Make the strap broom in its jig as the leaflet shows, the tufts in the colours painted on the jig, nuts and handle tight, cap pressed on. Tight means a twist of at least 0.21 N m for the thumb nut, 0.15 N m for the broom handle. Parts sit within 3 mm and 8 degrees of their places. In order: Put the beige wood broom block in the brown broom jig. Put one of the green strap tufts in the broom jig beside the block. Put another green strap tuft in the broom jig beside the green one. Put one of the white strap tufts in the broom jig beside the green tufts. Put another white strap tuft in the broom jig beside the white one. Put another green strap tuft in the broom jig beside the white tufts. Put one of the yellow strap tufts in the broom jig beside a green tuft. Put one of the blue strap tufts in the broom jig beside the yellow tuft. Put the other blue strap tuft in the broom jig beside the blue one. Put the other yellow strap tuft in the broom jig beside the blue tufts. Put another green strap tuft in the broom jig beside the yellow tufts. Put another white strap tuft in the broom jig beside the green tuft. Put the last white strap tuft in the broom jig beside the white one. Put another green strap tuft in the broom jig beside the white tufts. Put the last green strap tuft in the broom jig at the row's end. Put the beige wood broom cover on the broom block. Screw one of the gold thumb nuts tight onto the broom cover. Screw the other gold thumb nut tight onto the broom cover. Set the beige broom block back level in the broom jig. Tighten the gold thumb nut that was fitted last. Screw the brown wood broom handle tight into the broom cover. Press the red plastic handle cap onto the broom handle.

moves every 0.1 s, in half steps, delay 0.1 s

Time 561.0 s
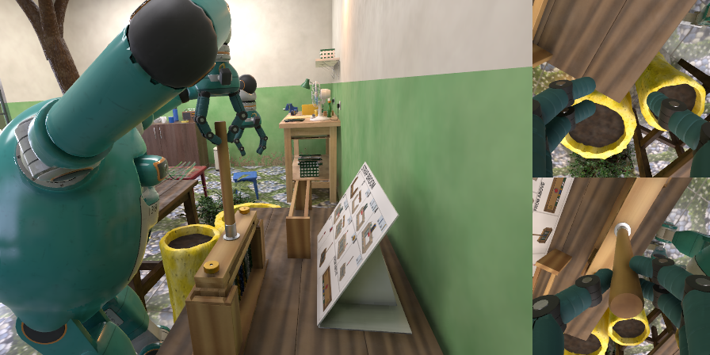C516 R475523414500600499404500470013t500486645i512515646m488517646e474486343 L482556535500600499407500463045t500532645i512470647m488469647e416497568

R498500499501558498500t500520491i500486495m500483494e488484493
R500504497500558500500t500518492m500484494 Le506514502
R496494499500556497500t500520491i500486495
R497502497500558500500t500522488i500484493m500482492
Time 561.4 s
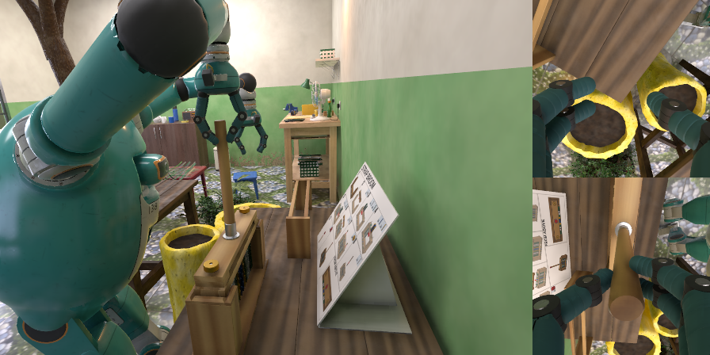C516 R475524414501600499401501512013t500486645i512515646m488517646e472484342 L482555534500600499407500463045t500532645i512469647m488469647e415498568

R498496499500558500500t500520490i500486494m500484494
R498496499500558500500t500517492i500488495m500486495e488484496
R498496499500558500500
R498496499501558498500
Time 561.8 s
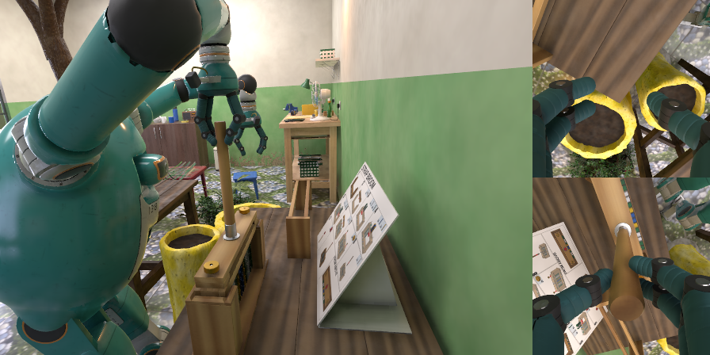C516 R474524414500600499412501548013t500486645i512515646m488517646e470482342 L483555534500600499407500463045t500532645i512469647m488469647e415498568

R498496499500558500500
R498498499500558500500
R498498499500558500500
R497496500500558500500e487486497
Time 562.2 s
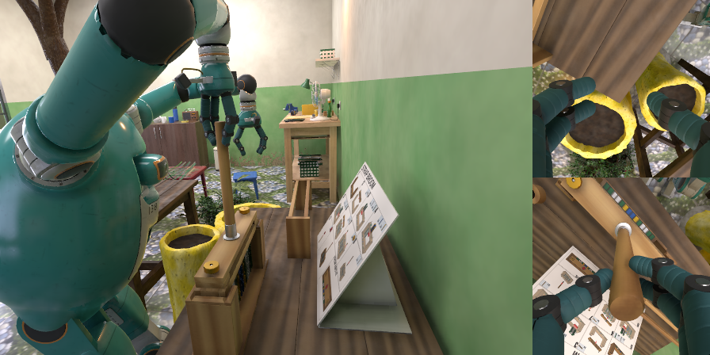C516 R474524413500600499445501584013t500486645i512515646m488517647e469480341 L483555534500600499407500463045t500532645i512469647m488469647e415498568

R497496500500556500500 Le500500500
R497496500500556500500e491490498
R496496499500558497500t500520490i500486494m500484493
R498504499500560500500t500519491i500487495m500484494
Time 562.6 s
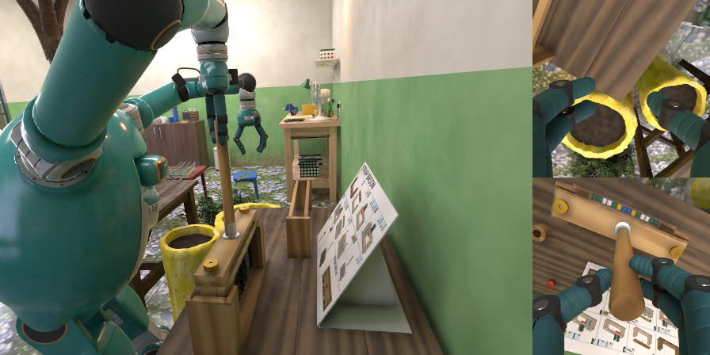C516 R474524413500600499485501599013t500486645i512515646m488517646e466478340 L482556534500600499407500463045t500532645i512469647m488469647e416499569

R497496500500558500500
R497496500500556500500t500517492i500488496m500486495
R497496500500558500500i500488495
R499496502500558500500e490486500
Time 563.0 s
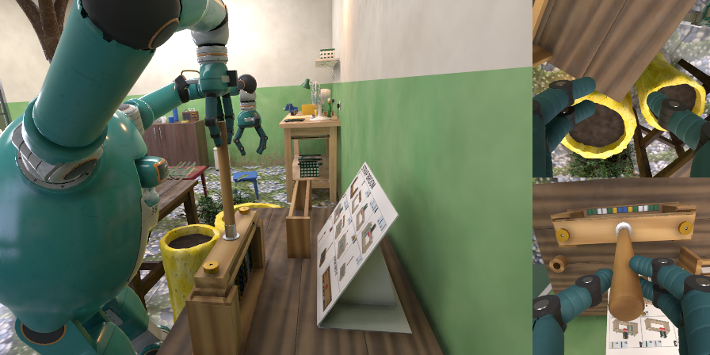C516 R473524413500600499522501598013t500486645i512515646m488517647e466477340 L482555534500600499407500463045t500532645i512469647m488469647e416498569

R499496502500558500500
R499496502501558498500
R499496502501558498500t500519491i500487495m500484494
R499496502500556500500t500517492i500488495m500485494
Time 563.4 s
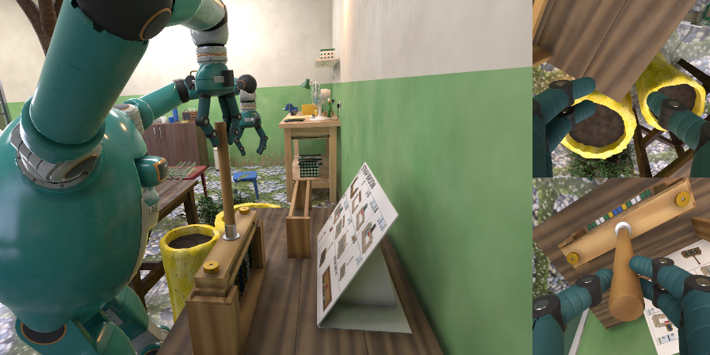C516 R473524414500600500561500579013t500486645i512515646m488517647e464474340 L483555534500600499407500463045t500532645i512469647m488469647e416498569

R499496502500558500500
R497496503500558500500e489486501
R497496503500558500500
R499496502500558500500
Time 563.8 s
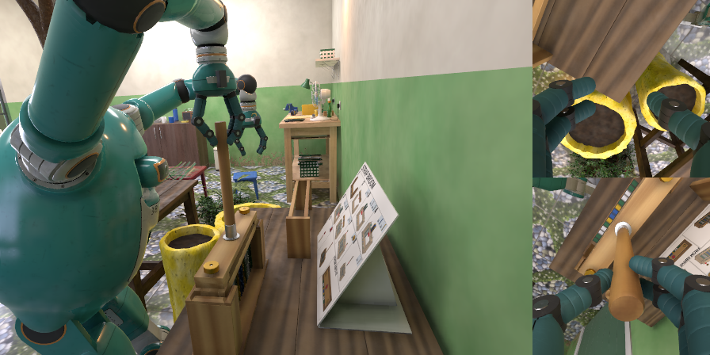C516 R473524414500600500588500547013t500486645i512515646m488517647e462472340 L483555534500600499407500463045t500532645i512469647m488469647e416498569

R499498502500558500500
R499498502500558500500
R499496502500556500500e489486501
R502496501500558500500
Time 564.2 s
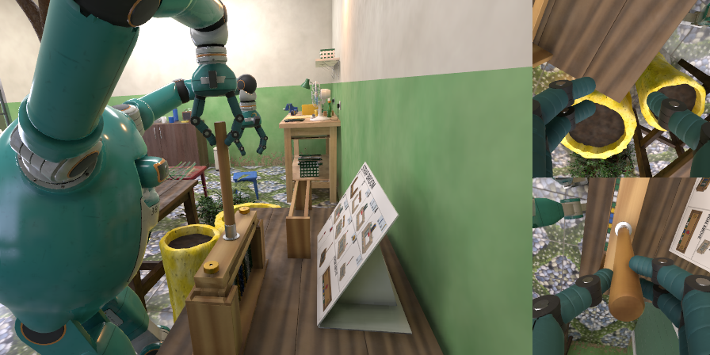C516 R473524414500600500600500501013t500486645i512515646m488517647e461470341 L483555534500600499407500463045t500532645i512469647m488469647e416499569

R502498501500558500500
R500498500500558500500
R499496502501558498500
R500498503501558498500
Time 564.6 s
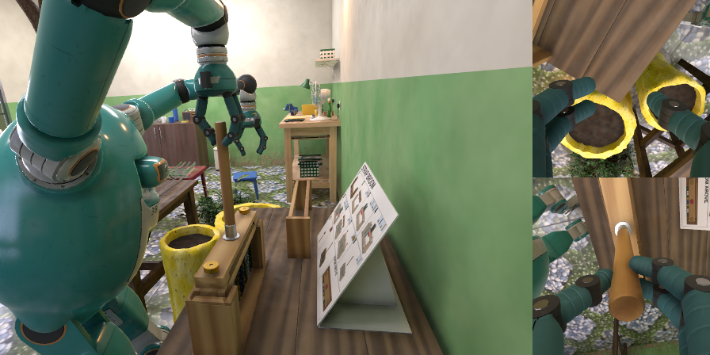C516 R473524415500600500593500464013t500486645i512515646m488517647e460469341 L483555534500600499407500463045t500532645i512469647m488469647e416499569

R502498501500558500500
R502498501500556500500
R502498501500556500500e502498501
R500498500500558500500
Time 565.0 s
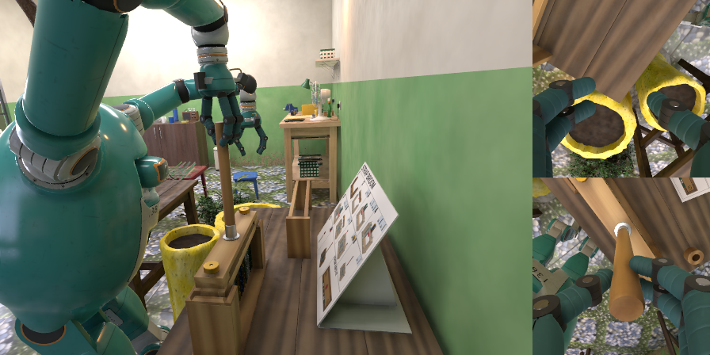C516 R474524415500600500566500425013t500486645i512515646m488517647e459467341 L482555534500600499407500463045t500532645i512469647m488469647e416498569

R500498500500556500500
R499498502500546500500
R499498502500534500500
R500498500500518500500
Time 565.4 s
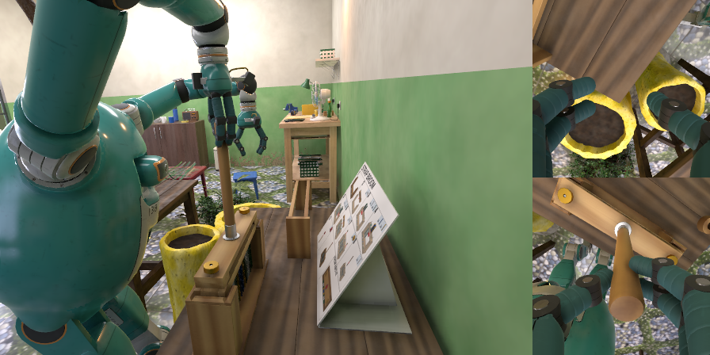C516 R474524415500600500539500408013t500486645i512515646m488517647e458467342 L482555534500600499407500463045t500532645i512469647m488469647e416498568

hold
hold
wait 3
R497496500
hold
